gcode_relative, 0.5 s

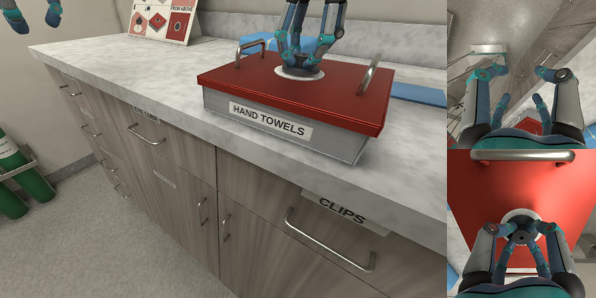R 494 -126 84, 0 0 -100, -15 99 0, 23, tips 0 -19 123, 19 0 122, 0 18 123, -18 0 123. L 459 269 139, 0 0 -100, 72 69 0, 60, tips 0 37 123, 37 0 123, 0 -37 123, -37 0 123. Base. Head 0 39. Camera 162 0 166, 78 0 -63, 0 -100 0

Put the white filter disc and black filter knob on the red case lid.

T1 G91 G1 X-0.3 Y0.1 Z-13.2 A0.0 B0.0 C0.0 S7.8
T1 M100 (thumb) 0.0 4.9 -3.8
T1 M100 (index) -6.9 0.0 -5.0
T1 M100 (middle) 0.0 -7.0 -6.0
T1 M100 (ring) 6.9 0.0 -6.0
T2 G91 G1 X-0.4 Y0.0 Z-0.3 A0.0 B0.0 C0.0 S60.1
